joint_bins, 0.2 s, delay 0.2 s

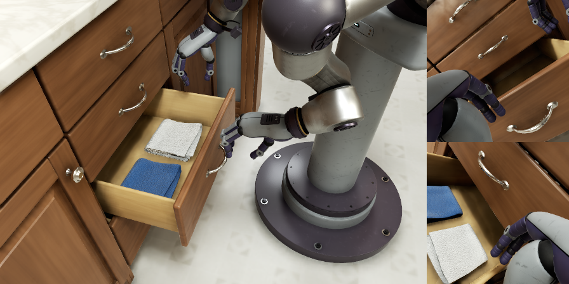R joints -7 76 121 25 -56 -21, 442 -140 551, 0 0 -100, 100 0 0, 44, tips 17 20 137, 25 81 138, 5 79 138, -14 80 134. L joints 19 87 134 -24 -88 -42, 387 143 522, 31 -17 -94, -85 40 -35, 43, tips 17 -20 137, 25 -79 138, 6 -79 138, -14 -79 134. Camera 559 676 1097, -14 -70 -70, -97 23 -4

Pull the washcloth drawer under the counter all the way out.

128 128 128 128 128 128 73 128 126 128 129 128 128 128 128 128 128 128 128 134 144 110 111 127 123 66 128 124 129 128 128 129 128 130 128 128 128 128
